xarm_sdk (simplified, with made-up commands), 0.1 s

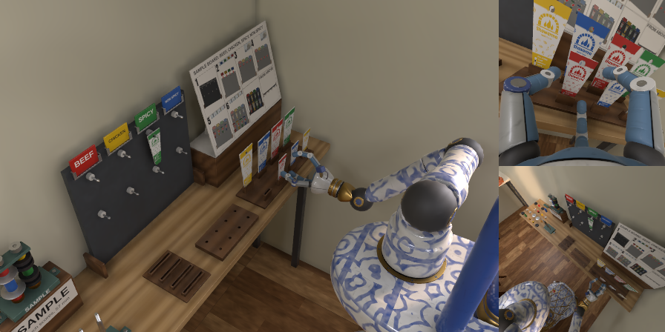R 506 -273 83, 100 -5 4, -4 -99 -11, 72, tips 0 -44 147, 38 22 147, -38 22 147. Base. Camera 38 791 1088, 39 -65 -65, -86 -51 0
arm.set_servo_cartesian([506.3, -272.7, 82.6, -67.9, -83.2, -114.8])
arm.set_gripper_position(430)
arm.move_thumb(0.0, -44.3, 146.5)
arm.move_index(37.7, 21.8, 146.6)
arm.move_middle(-38.3, 21.8, 146.5)
base.move(0.0, 0.0, 0.0)

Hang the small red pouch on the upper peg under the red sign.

arm.set_servo_cartesian([511.9, -272.5, 83.4, -67.8, -83.2, -114.9])
arm.set_gripper_position(426)
arm.move_thumb(0.0, -44.1, 146.5)
arm.move_index(38.0, 22.4, 146.5)
arm.move_middle(-38.6, 21.7, 146.7)
